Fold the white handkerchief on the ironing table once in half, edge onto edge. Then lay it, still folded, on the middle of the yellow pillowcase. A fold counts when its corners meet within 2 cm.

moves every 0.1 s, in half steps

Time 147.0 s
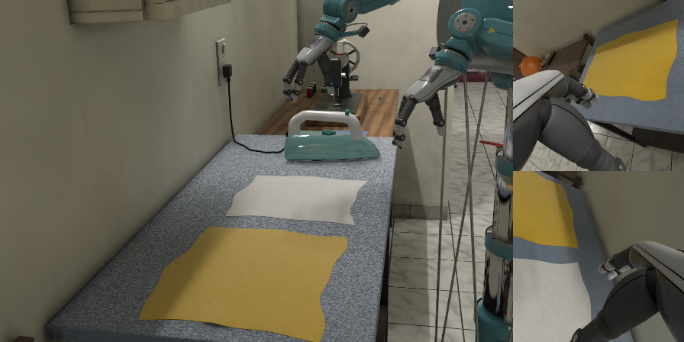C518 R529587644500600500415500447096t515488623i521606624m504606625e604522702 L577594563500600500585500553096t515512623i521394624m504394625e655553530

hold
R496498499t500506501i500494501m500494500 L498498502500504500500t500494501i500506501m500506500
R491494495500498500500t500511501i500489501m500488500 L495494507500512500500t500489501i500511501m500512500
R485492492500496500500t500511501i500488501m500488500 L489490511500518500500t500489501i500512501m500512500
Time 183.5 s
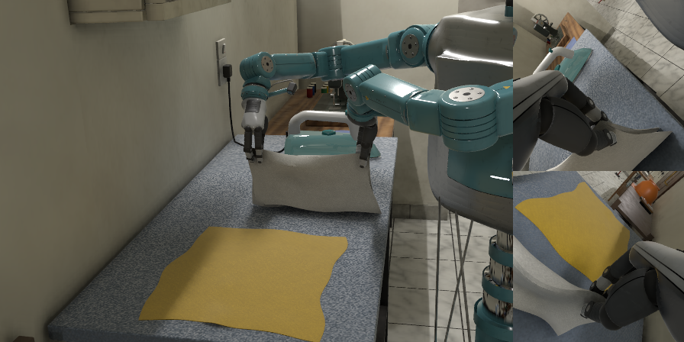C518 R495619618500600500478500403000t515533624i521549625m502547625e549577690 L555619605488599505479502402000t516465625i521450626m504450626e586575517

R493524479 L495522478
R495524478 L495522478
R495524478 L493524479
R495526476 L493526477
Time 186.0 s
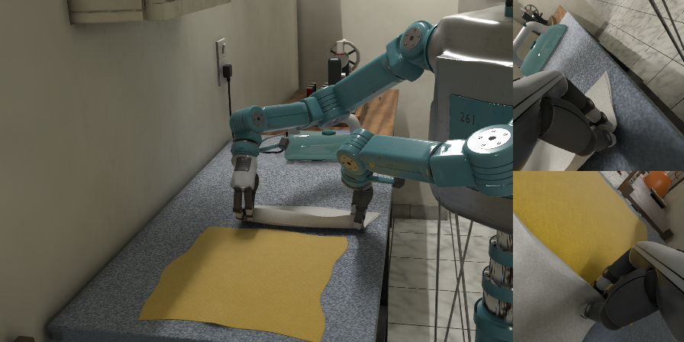C518 R488646593500600500478500402000t515533624i521549625m503546625e542601666 L549646579488599504479502402001t515466625i520451625m504450626e595589504

hold
R500500500 L498498500
Re497504506 Le493502495
Re493510507 Le491506491
R500500500e493514507 Le490512487
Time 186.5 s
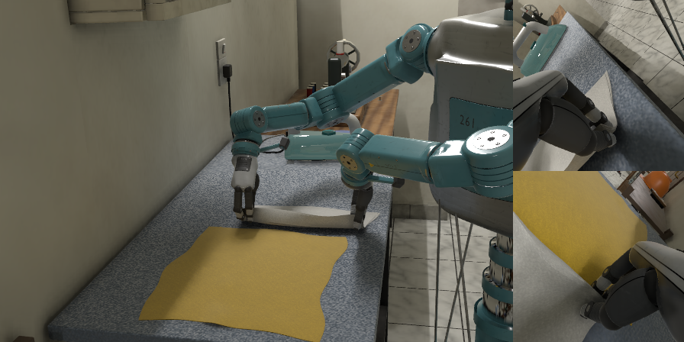C518 R488646593500600500478500403000t515533624i521549625m503546625e541602667 L549646579488599505479502402001t515466625i520451625m504450626e594590503

Re493516507 Le490514487
R500498500e491518507 Le490516487
Re491520505 L500498500e488518487
Re489522508 Le486520486
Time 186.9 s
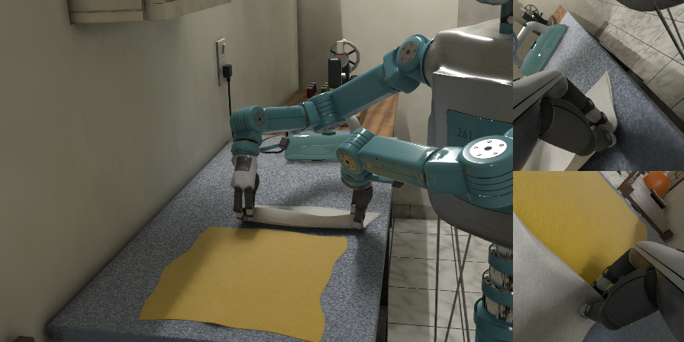C518 R488646593500600500478500403000t515533624i521549625m503546625e539606669 L549646579488599504479502402001t515466625i520451625m504450626e592593500

Re487526508 Le484522486
R500498500e487526508 Le484524486
Re487524506 Le484522486
Re487524506 Le482522488
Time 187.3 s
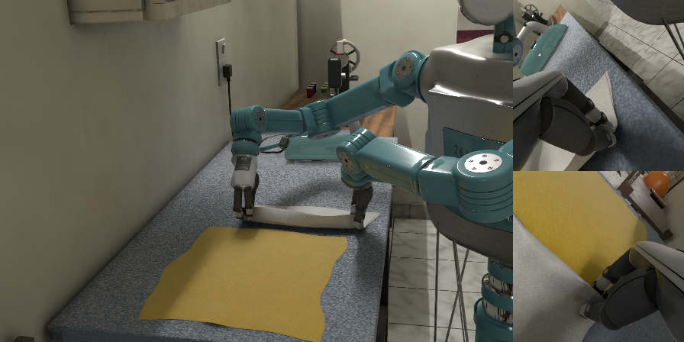C518 R488645593500600500478500403000t515533624i521549625m503546625e536611670 L549646579488599504479502402001t515466625i520451625m504450626e588598497

Re487524506 Le482522488
Re486526504 Le482524488
Re486526504 Le482524488
R500502500500500500500e484524504 L500500500e481524490
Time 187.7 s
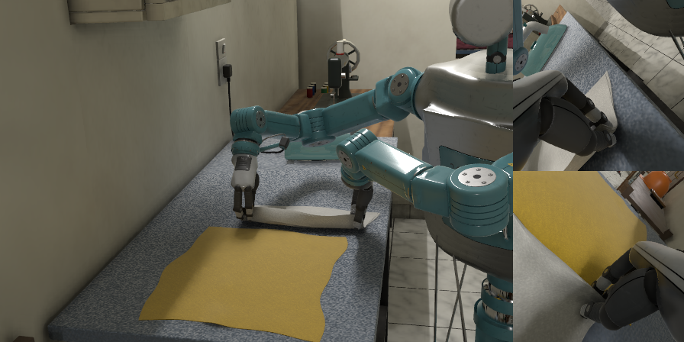C518 R488645593500600500478500403000t515533624i521549625m503546625e533617671 L549646579488599504479502402001t515466625i520451625m504450626e585603495

Re484524502 Le481522490
Re486522502 Le483520492
Re488518500 L500502500e487518494
R500502500e492516499 Le489514495
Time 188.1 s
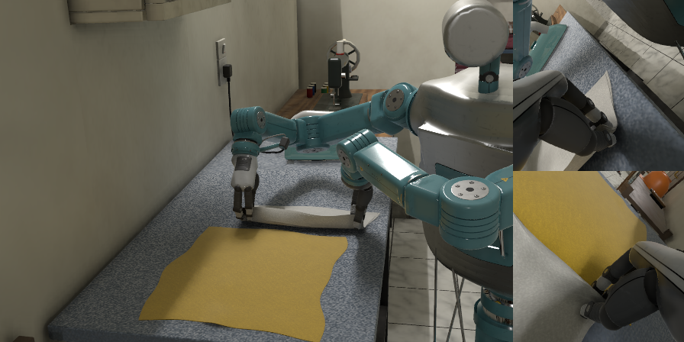C518 R488646593500600500478500403000t515533624i521549625m503546625e530621671 L549646579488599504479502402001t515466625i520451625m504450626e581608493

Re494512499 Le492512497
hold
Re496506499 L500502500e496506499
hold
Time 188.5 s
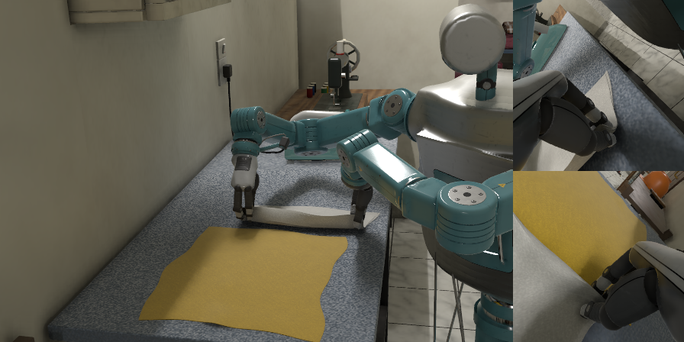C518 R488645593500600500478500403000t515533624i521549625m503546625e529623671 L549646579488599504479502402001t515466625i520451625m504450626e580609492

hold
hold
hold
hold
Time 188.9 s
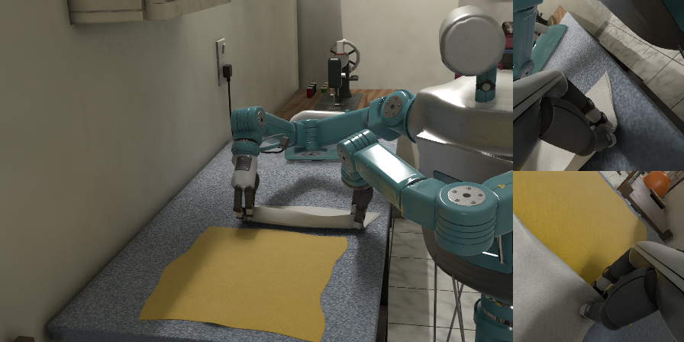C518 R488646593500600500478500403000t515533624i521549625m503546625e529623671 L549646579488599504479502402001t515466625i520451625m504450626e579610492

hold
Re500474512
Re499452522
Re499448520
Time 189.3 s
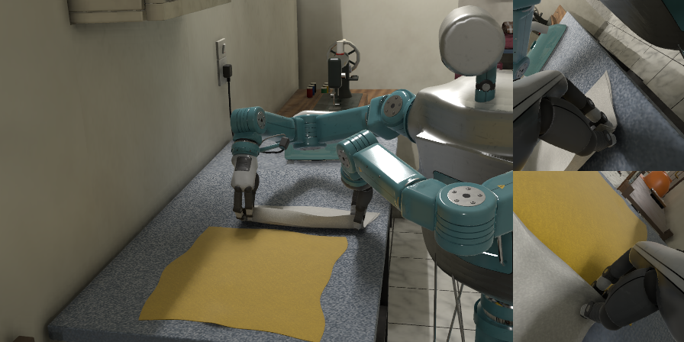C518 R488646593500600500478500403000t515533624i521549625m503546625e529618674 L549646579488599504479502402001t515466625i520451625m504450626e579610492

Re500454516
Re502458512
Re501464510
Re499470508
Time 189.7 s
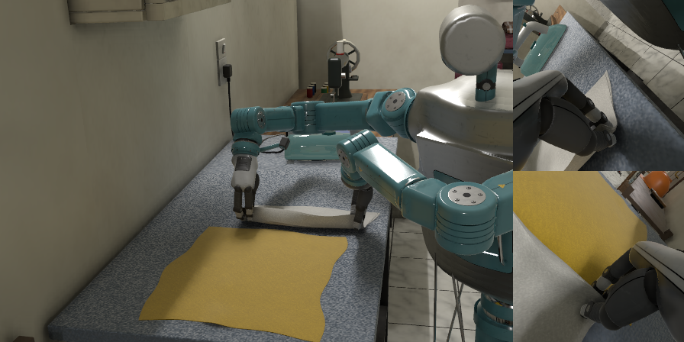C518 R488646593500600500478500403000t515533624i521549625m503546625e529609676 L549646579488599504479502402001t515466625i520451625m504450626e580609492

Re499474506
Re501476504
Re502478502
Re500480502
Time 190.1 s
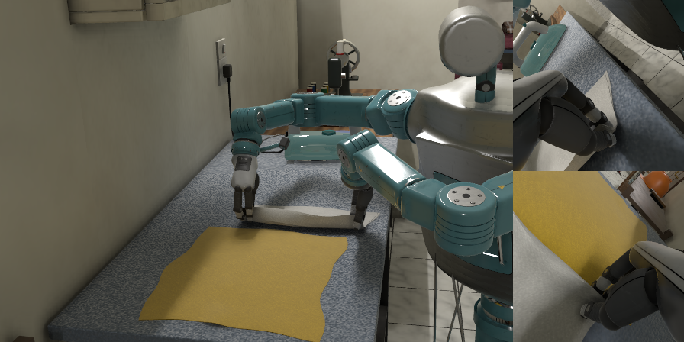C518 R488646593500600500478500403000t515533624i521549625m503546625e529604677 L549646579488599504479502402001t515466625i520451625m504450626e580609492

Lm501506497
Re500490502
hold
hold
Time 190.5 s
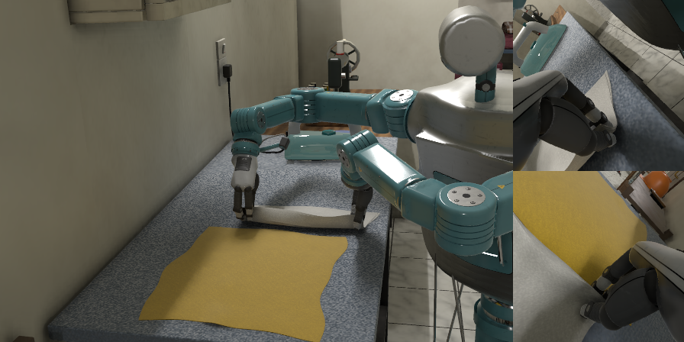C518 R488645593500600500478500403000t515533624i521549625m503546625e529602678 L549646579488599504479502402001t515466625i520451625m504450626e579610492

hold
hold
hold
hold
R498492500 L500492500
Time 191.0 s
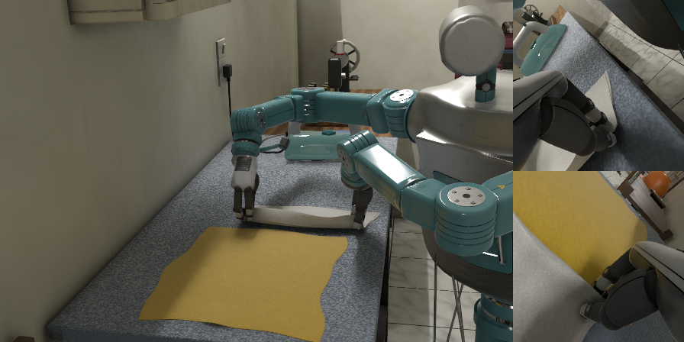C518 R488646593500600500478500403000t515533624i521549625m503546625e529602678 L549646579488599504479502402001t515466625i520451625m504450626e580610492

R498482500 L500484500e497478496
R500476500 L500476500
R500472500 L500472500e497464496
R500466500 L500466500e499454496
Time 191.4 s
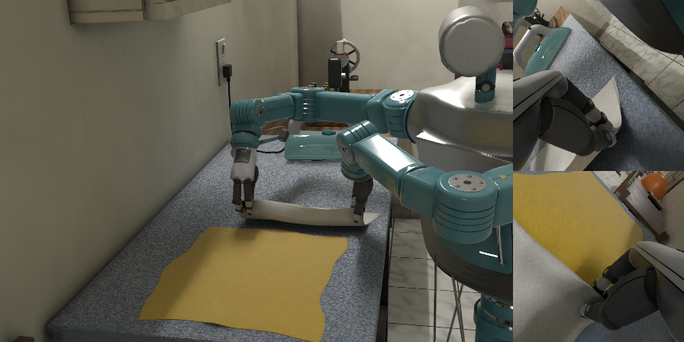C518 R488641593500600500478500403000t515533624i521549625m503546625e528601677 L549641579488599504479502402001t515466625i520451625m504450626e579604492

R500462500 L500462498e499452496
R498456498 L500458498
R498454498 L500456498e500468500
R498452498 L500452498e502458500
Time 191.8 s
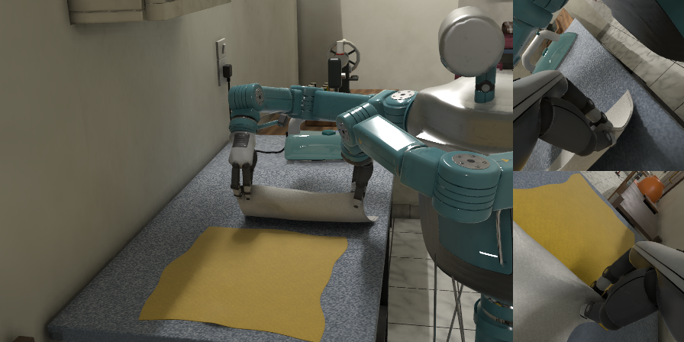C518 R488631593500600500478500403000t515533624i521549625m503546625e527600676 L549631579488599504479502402001t515466625i520451625m504450626e579595491

R500454500 L500450498e504450501
R498454498 L497452496
R497454496 L497454494
R497454492 L497452492
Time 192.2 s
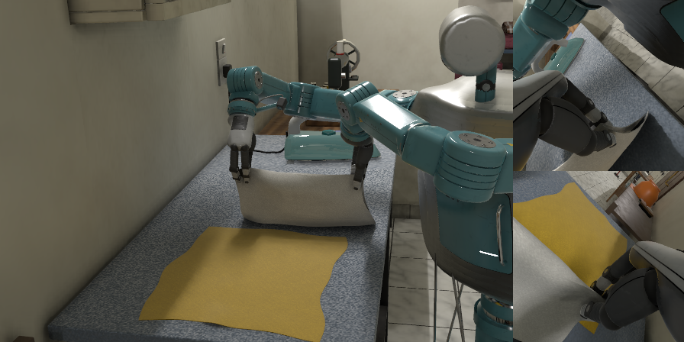C518 R488621592500600500478500402000t515533624i521549625m503546625e525598674 L548621578488599504479502402001t515466625i520451625m504450626e580587492

R497450490498500500500 L497450490498500500500
R494452487496500501500 L494452489496500501500e504466503
R492456485e485488480 L492456485496500501500
R489466481496500501500 L491468481496500501500
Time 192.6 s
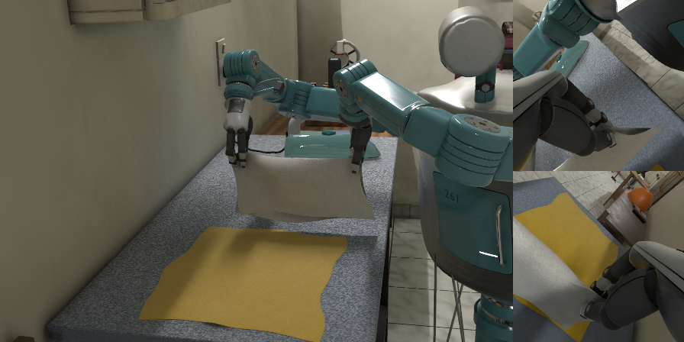C518 R486611589500600498478498403000t515533624i521549625m503546625e522596669 L547610575488599502479500402001t515466625i520451625m504450626e581581492

R489474477 L491476479496500501500
R486486470494500503500 L486486470494500501500
R480492458492500503500 L478490458494500503500
R477494449490500503500 L475492449492500503500
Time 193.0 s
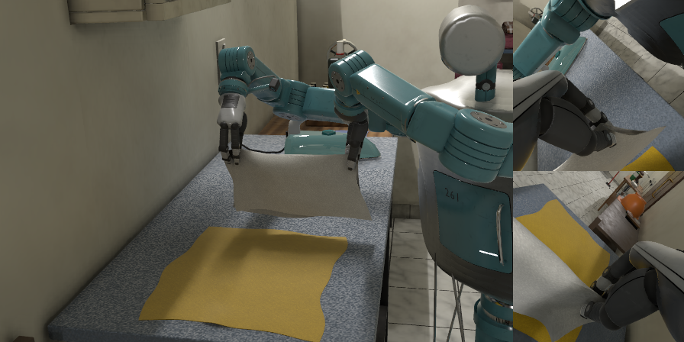C518 R483608581498600493478493403000t515533624i521549625m503546625e518595664 L544607567487599498479496402001t515466625i520451625m504450626e582579491

R474494441490500503500 L470494443492500503500
R472498439490500503500 L468498440490500501500
R470498439488500504500 L470500439490498501500
R470500441488500504500 L470500441490498503500
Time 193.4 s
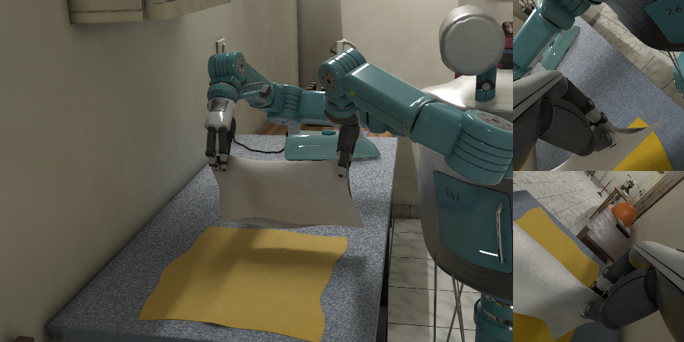C518 R477607568497599485478485404000t515533624i521549625m503546625e514596654 L537607554485599492480489403001t515466625i520451625m504450626e583579488

R470502441490500503500 L470502441490500503500
R468502440488500504500 L470502441490500503500e505492493
R468500438488500504500e486500455 L470500439490500503500
R468502438488502504500 L470500439488500504500
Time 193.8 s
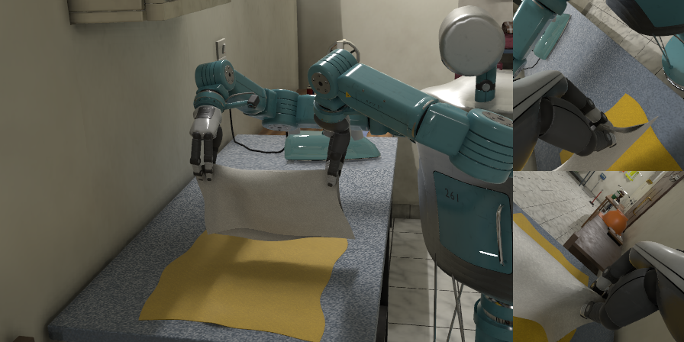C518 R471607556495598479479478405000t515533624i521549625m503546625e510597644 L532607542484598486480483404001t515466625i520451625m504450626e585578486

R468504440488502504500 L468502440488500502500
R470506439488500504500 L468504442490500501500
R472504441489500506500 L471504445490500503500
R474502443488500504500 L473504445490500503500e501492504
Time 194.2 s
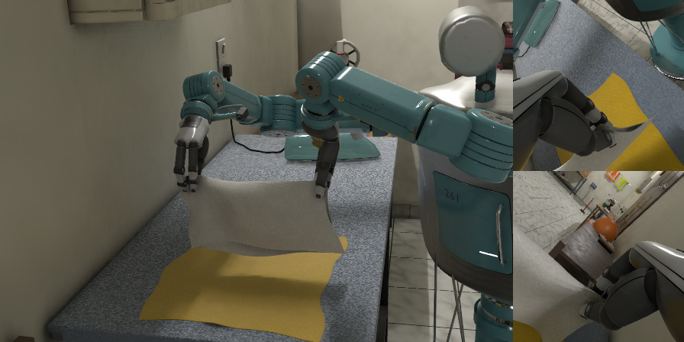C518 R464608541493595470479469407000t515533624i521549625m503546625e508598633 L524608528482596478480475405001t515466625i520451625m504450626e584578487

R475502447490500503500 L473502449490500503500
R478504452492500503500 L476502453490500503500
R480506456492502503500 L478504456492500503500
R483506460492502503500 L480506458494500501500
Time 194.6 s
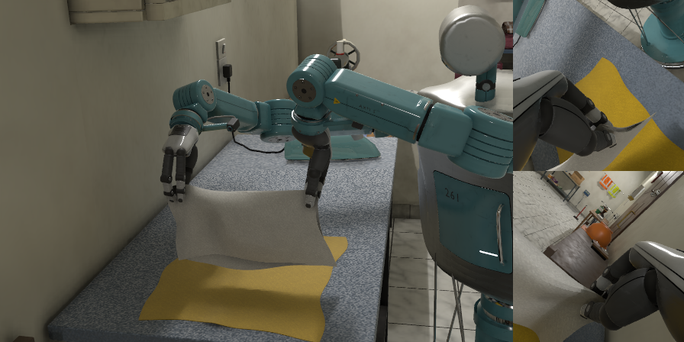C518 R459609530491593464479463409000t515533624i521549625m503546625e508599622 L519608517480594473481469407001t515466625i520451625m504450626e584577488

R483506464492500503500 L483506462494500501500
R483508466494500503500 L485506466494500501500
R486508468496500503500 L486506470494500503500
R490506473496500503500 L488506473
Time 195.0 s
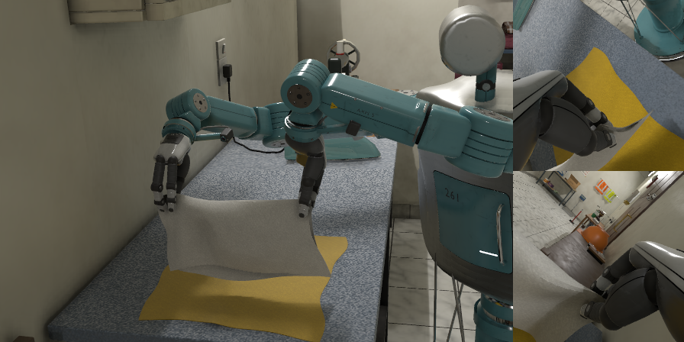C518 R456610523490591461480459411000t515533624i521549625m503546625e509599614 L516610510479593469481466408001t515466625i520451625m504450626e583577490

R493506477 L493506477
R494506483498502500500 L496506482498500500500
R496504486 L496504486
R497502494498500500500 L497502494498500500500
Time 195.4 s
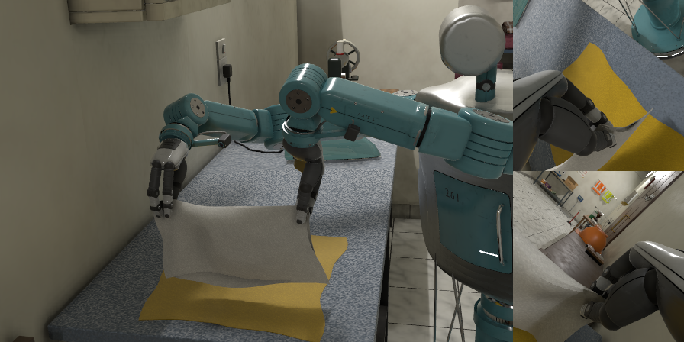C518 R455611519490591459480458411000t515533624i521549625m503546625e509599610 L515611506479593469481465408001t515466625i520451625m504450626e583577490

hold
hold
hold
hold
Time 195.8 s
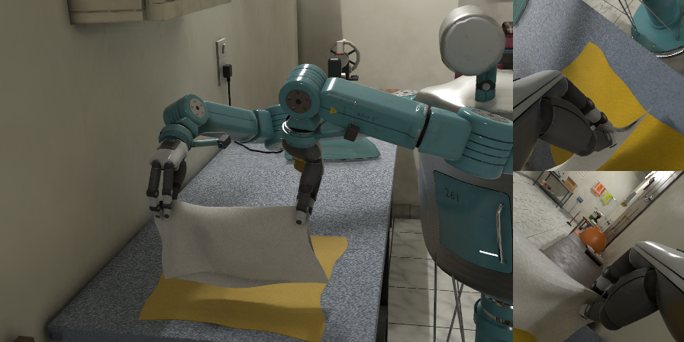C518 R455611519490591459480458412000t515533624i521549625m503546625e510599610 L515611506479593468481464409001t515466625i520451625m504450626e583577490

hold
hold
hold
hold
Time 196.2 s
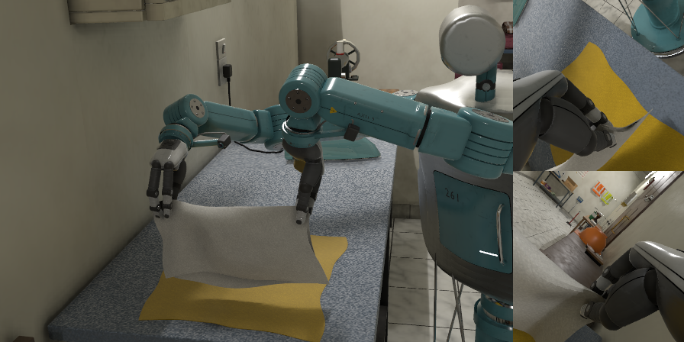C518 R455611519490591459480458412000t515533624i521549625m503546625e509599610 L515611506479593468481464409001t515466625i520451625m504450626e583577490

hold
hold
hold
hold
